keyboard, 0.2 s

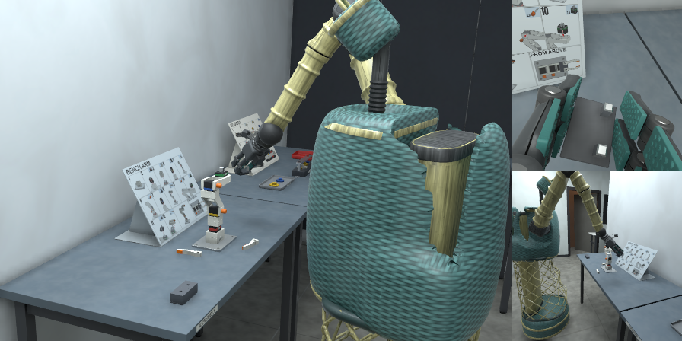R -36 521 2096, -44 67 60, 81 0 59, 41. Base. Camera 764, 1 25 97, 100 -3 0

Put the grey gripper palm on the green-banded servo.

> a15 r21 s27 q8 x10
